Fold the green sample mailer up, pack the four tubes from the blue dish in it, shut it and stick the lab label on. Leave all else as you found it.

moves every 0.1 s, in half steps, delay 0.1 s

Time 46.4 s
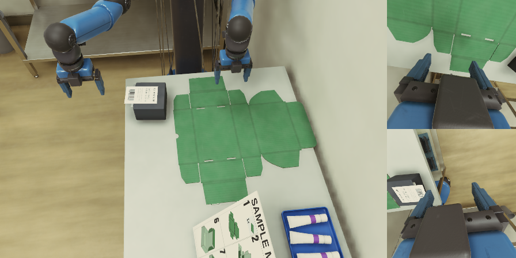C559 R414699403500600500401500488094e434665476 L535714432500600500401500488094e549672509

hold
E491498
E468493
E436487
E403480
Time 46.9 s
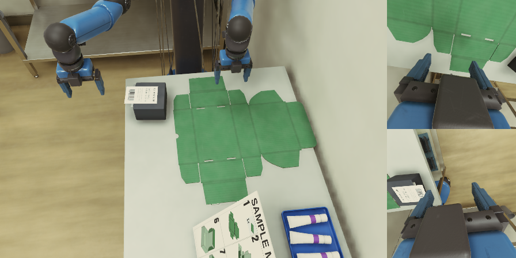C559 R414699403500600500401500488094e434665476 L535714432500600500401500488094e549672509

E378475
E364472
E365473
E380476
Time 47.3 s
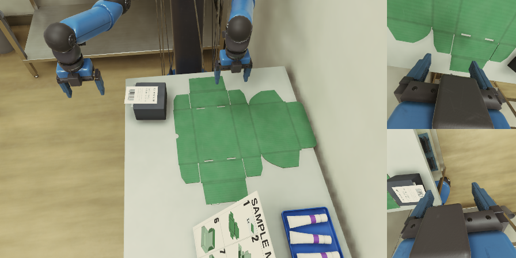C559 R414699403500600500401500488094e434665476 L535714432500600500401500488094e549672509

E407481
E443488
hold
hold
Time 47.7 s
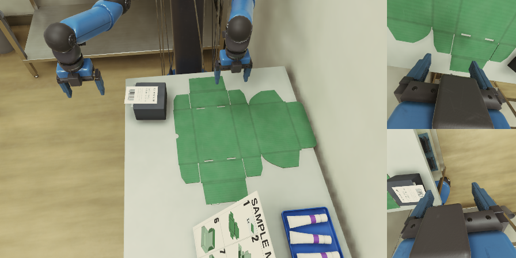C559 R414699403500600500401500488094e434665476 L535714432500600500401500488094e549672509

hold
hold
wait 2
R501488503487506502500 L512476502
R502476505476510503500 L527452505
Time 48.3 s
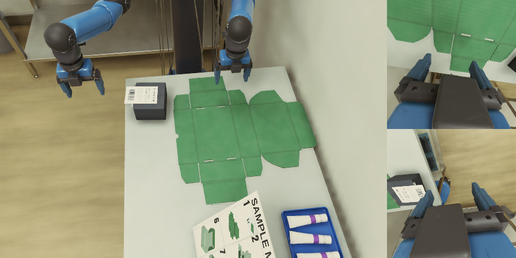C559 R414699403500600500401500488094e434665476 L535714432500600500401500488094e549672509

R502472508471512503500 L529448504
R503472506471510503500 L519468503
R501482503483506502500 L506488501
hold
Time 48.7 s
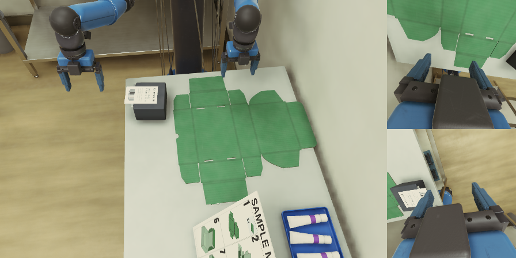C559 R415693404497598480400496496094e437669485 L540705432500600500401500488094e550672507

R498502499 L499500497
hold
hold
B500497500
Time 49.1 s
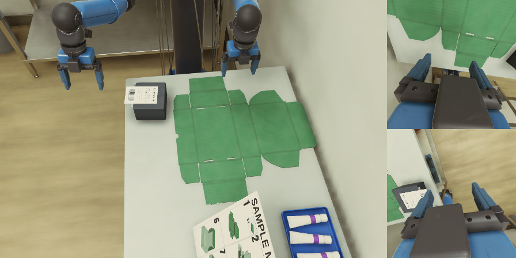C559 R415693404496597478400495497094e437670486 L540705432500600500401500488094e550672507

B500492500
B499487500
B499481500
B499475500
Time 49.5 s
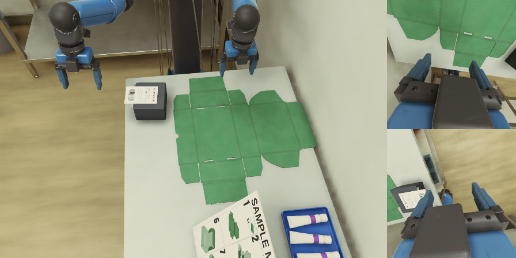C559 R412692404496597478400495497094e434670486 L538705432500600500401500488094e547672507

B499470500
B499466500
B499462500
B498458500
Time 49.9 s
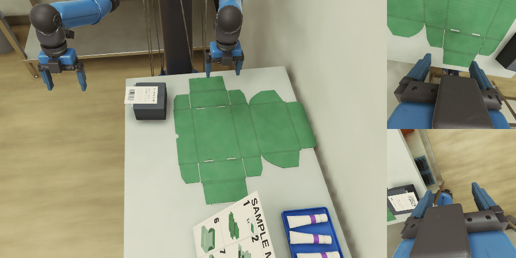C559 R397693402496597478400495497094e417670484 L523705431500600500401500488094e529672505

B498454500
B498451500
B498448500
B498446500
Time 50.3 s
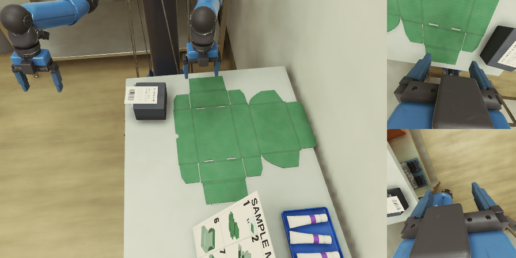C559 R376692401496597478400495497094e395670483 L502705429500600500401500488094e508672504

B498444500
B498443500
B498443500
B498443500
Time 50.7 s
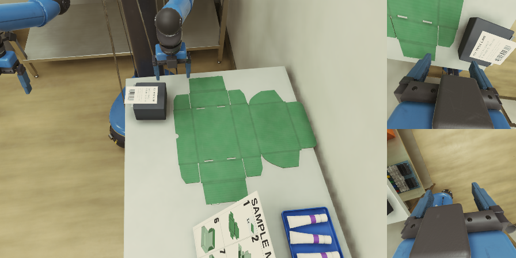C559 R351693399496597478400495497094e370670481 L477705427500600500401500488094e483672502

B497443500
B497444500
B498446500
B499448500
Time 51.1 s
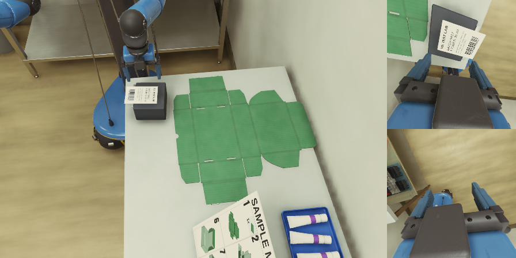C559 R326693397496597478400495497094e345670479 L452705425500600500401500488094e458672500

B498450500
B498453500
B498457500
B499461500
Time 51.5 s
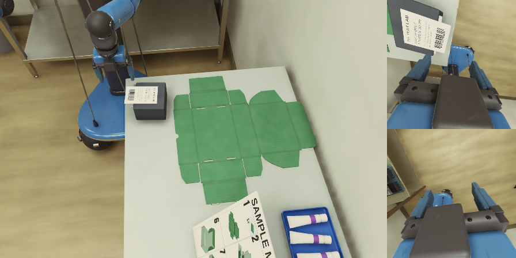C559 R304693395496598478400496497094e325670477 L430705423500600500401500488094e437672498

B499466500
B499470500
B499475500
B499480500
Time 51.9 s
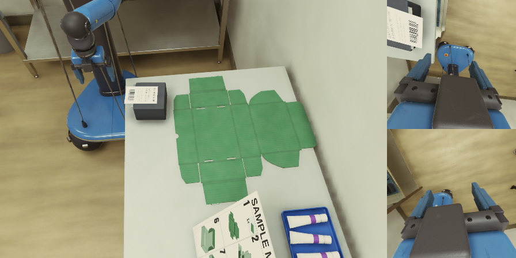C559 R291693394496597478400496497094e314670476 L417705422500600500401500488094e426672497

B499486500
B499491500
hold
B501497503
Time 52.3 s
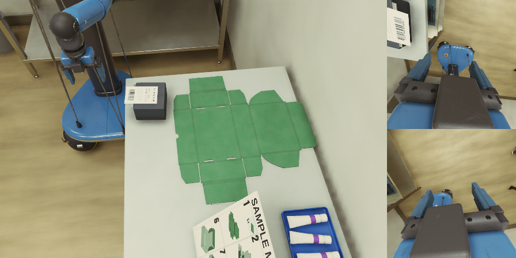C559 R284693394496598478400496497094e307670476 L410705422500600500401500488094e420672497

R504498500 B504493509
B506487517
B508482523
B510477529
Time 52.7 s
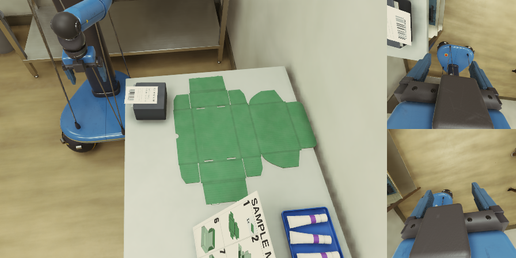C559 R287692389497597478400495494094e305670470 L411705422500600500401500485094e416672497

B512473536
B514468542
B517464548
B519460554
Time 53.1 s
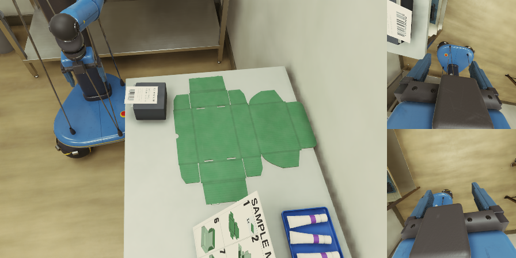C559 R290693375499597478401495484094e301670459 L411705420500600500403500475094e410672496

B521457558
B523453563
B525450567
B526447571
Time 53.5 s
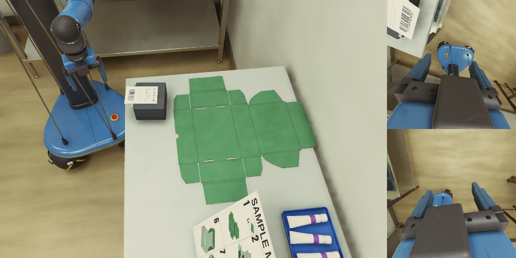C559 R303692349504597478407495464094e297670430 L412705418500600500410500456094e394672491

B528445575
B529443577
B530441579
B530440581
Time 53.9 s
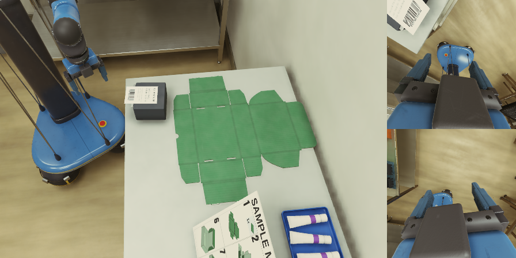C559 R321692326508597479416495446094e298670408 L414705415500600500421500439094e383672484

B531440583
B531439583
B531439583
B531439583
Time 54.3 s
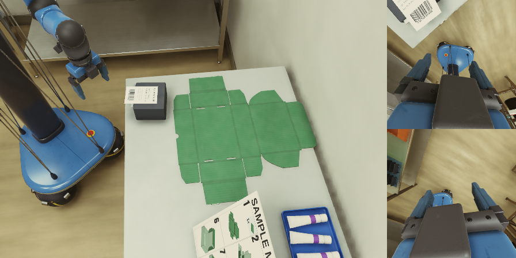C559 R353692301514597482434495425094e310670369 L417705413500600500441500419094e367672469

B531440582
B530441579
B529443577
B527445575
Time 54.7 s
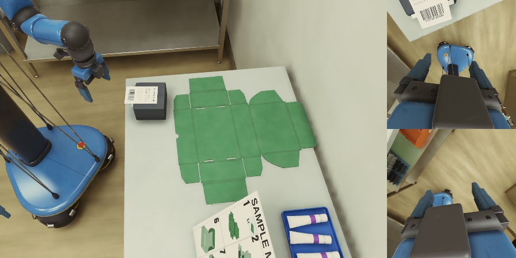C559 R382693289517597486453496412094e322670349 L420705412500600500461500408094e360672457

B526447572
B525450567
B523453563
B521456559
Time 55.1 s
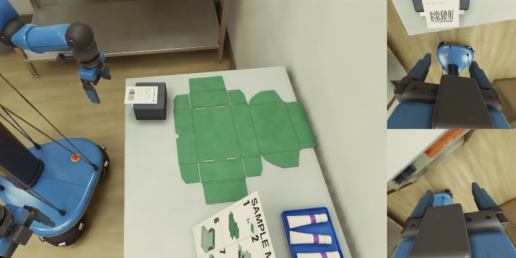C559 R417693283520597490475496403094e347670325 L424705411500600500484500401094e354672439

B519460554
B517464548
B514468542
B512472537
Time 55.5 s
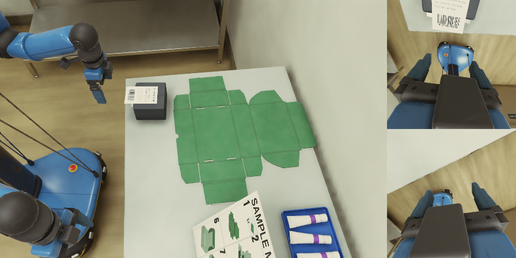C559 R438693283521598493490496401094e360670316 L427705411500600500499500400094e353672431

B510477531
B508482524
B506487517
B504493510
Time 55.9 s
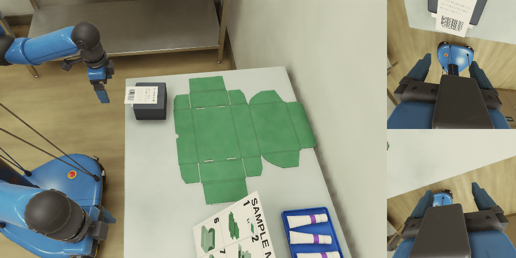C559 R453693285522598496500496400094e372670310 L428705412500600500509500400094e353672423

hold
hold
hold
hold
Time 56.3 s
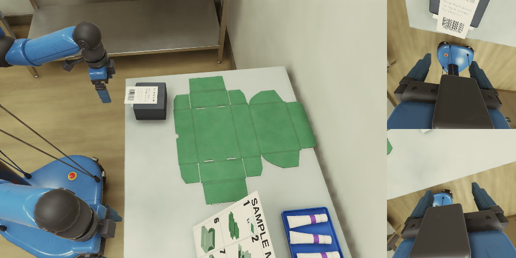C559 R454693286522598496501495400094e373670310 L428705412500600500510500401094e353672423

hold
hold
hold
hold
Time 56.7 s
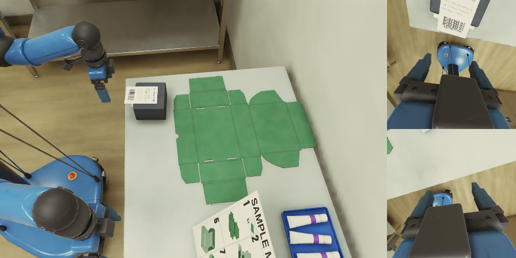C559 R454693286522597496501495400094e373670310 L428705412500600500510500401094e353672423

hold
hold
E509501
E532502
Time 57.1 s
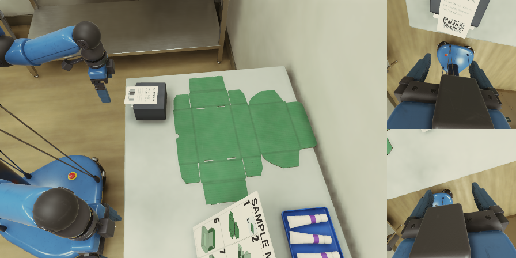C559 R454692286522597496501495400094e373670310 L428705412500600500510500401094e353672423

E564503
E597504
E622506
E637507
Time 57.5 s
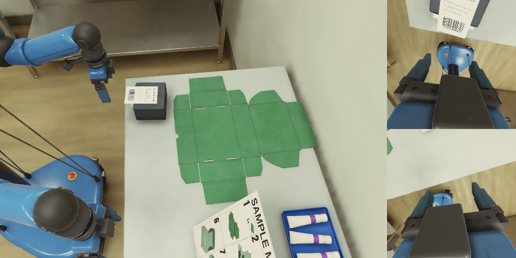C559 R454693286522597496501495400094e373670310 L428705412500600500510500401094e353672423

E638507
E626506
E601505
E567503
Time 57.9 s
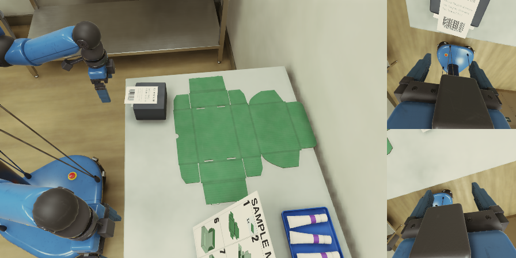C559 R454693286522597496501495400094e373670310 L428705412500600500510500401094e353672423

hold
hold
hold
hold
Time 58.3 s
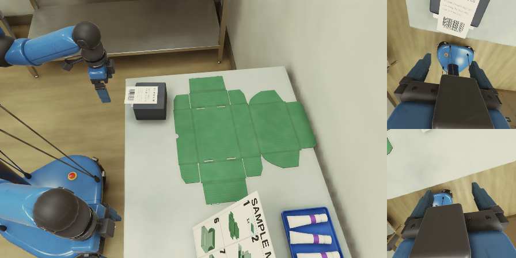C559 R454693286522597496501495400094e373670310 L428705412500600500510500401094e353672423

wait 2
R502498500500500498500
R508494496499504488500
R516488491499508476500
R520486489499508472500
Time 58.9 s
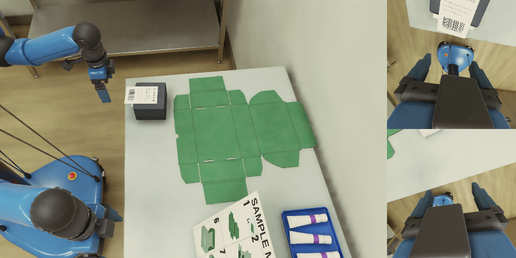C559 R456692285528596495499495400094e371670310 L428705412500600500510500401094e353672423

R520486489497508470500
R520486489497508470500
R520486491499508470500
R522486489499508470500
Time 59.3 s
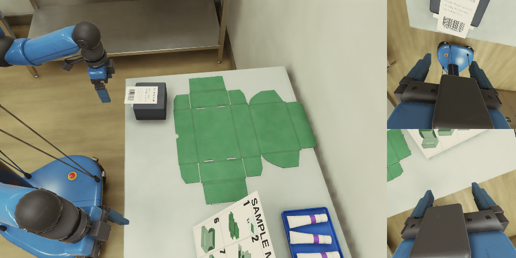C559 R460689283548587491491494401094e365672311 L428705412500600500510500401094e353672423

R520486489499508470500
R518484489499510470500
R520484489497510470500
R520484489497508470500
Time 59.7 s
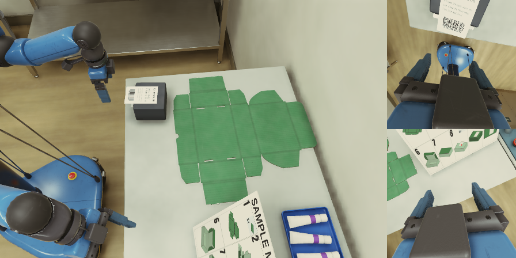C559 R465685280567572485482496402094e356673314 L428705412500600500510500401094e353672423

R518484489499508472500
R518482489499508472500
R516484489497508472500
R508490494497504482500
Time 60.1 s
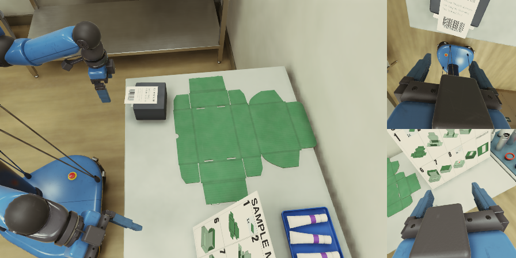C559 R469682278580556479476499403094e351674316 L428705412500600500510500401094e353672423

R502496500500502494500
hold
R500500500
R500500504 L506498500
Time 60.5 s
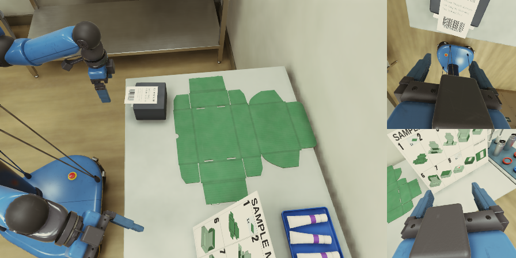C559 R469681278581554479475500403094e350674316 L428705412500600500510500401094e353672423

R500500532500496504500 L534492502500500494500
R501500564500492508500 L564486505499500486500
R502502578500490510500 L576482508501498484500
R502502578500490510500 L578482508501498484500
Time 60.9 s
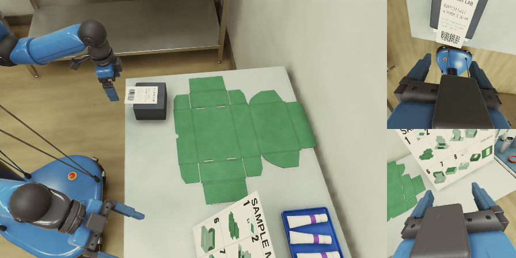C559 R470682289580558483480499402094e350674317 L440702413508600500511500401094e360670422

R500500576500492510500 L578482506501500482500
R500498576500492510500 L576482506501500482500
R500498576502490510500 L576480506499498484500
R500500578502490510500 L576480506499498484500
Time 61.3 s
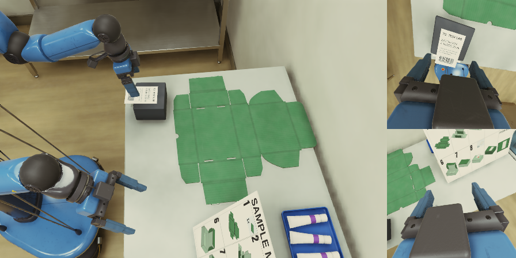C559 R470681306576564488486498401094e351674318 L457699415520598501511499401094e370667422

R500502578500490508500 L576480506501500482500
R500502578500490508500 L576482506501500482500
R500500576500492510500 L574480506501500482500
R498498576502492510500 L574480506501500482500
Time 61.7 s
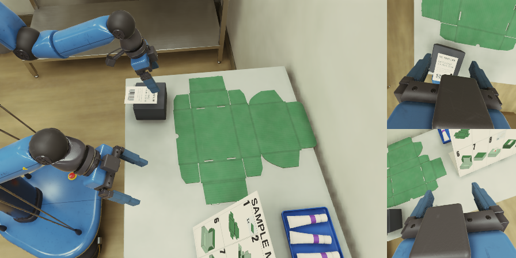C559 R470682323572569493493497400094e355674319 L474695416532595501511498401094e379662422

R498500576502490510500 L576480506499498484500
R500502576500490510500 L576480506499498484500
R500502576500490510500 L576480506501500482500
R500500578502490510500 L576480506501500482500
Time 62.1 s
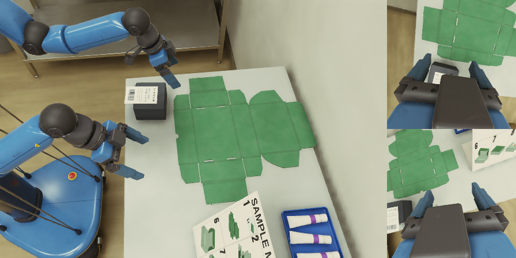C559 R469682338568574497499497400094e359673321 L489691417542591502512496401094e386658422

R500500576502492510500 L576478508499498482500
R498498576500492510500 L576478508499498482500
R498500578500490510500 L574480506501500484500
R498500578500490510500 L574480506501500484500
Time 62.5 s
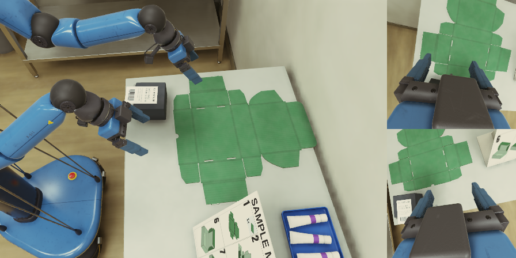C559 R469682355562578502505498400094e366671326 L506687419553585502512495401094e395651422

R498500576500490510500 L576480506501498482500
R499498570502492510500 L570480505501498484500
R500498544502496506500 L542486502500500490500
hold
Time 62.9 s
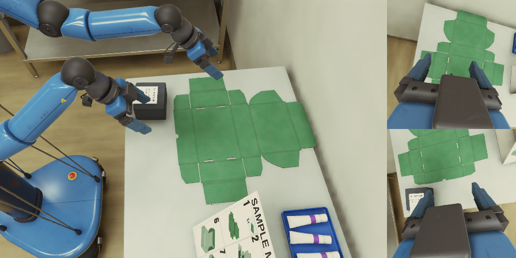C559 R469682372556583506512500401094e373668333 L522682420562578503512494401094e406640422

L498500498
hold
hold
R500500500
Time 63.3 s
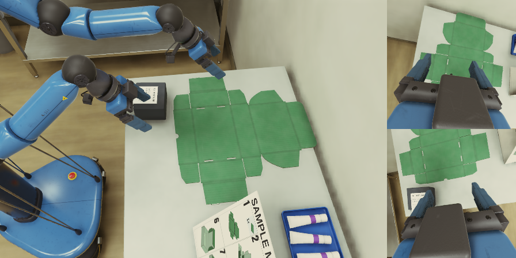C559 R469682372556583507512500401094e373668333 L522682420563578503512494401094e405640422

B501500500
B504500500
B508500500
B513501500
